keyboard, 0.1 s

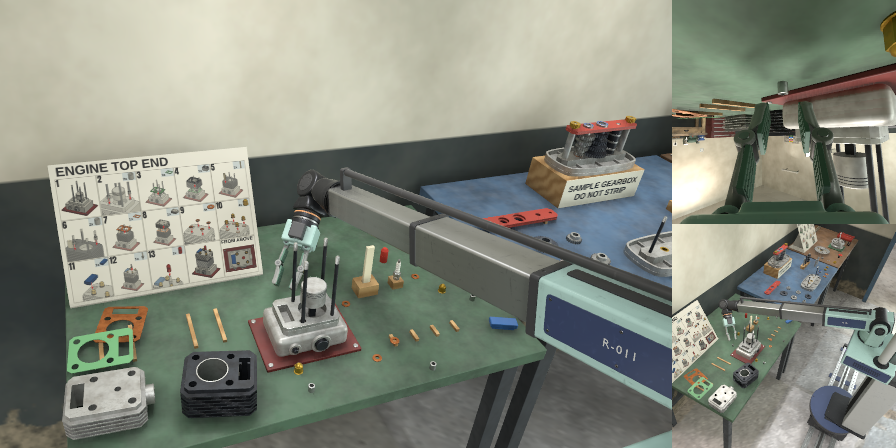R -50 802 1011, -24 64 -73, 95 0 -32, 28. Base. Camera 850, 4 54 84, 100 -8 0

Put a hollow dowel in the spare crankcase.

> a2 f4 s5
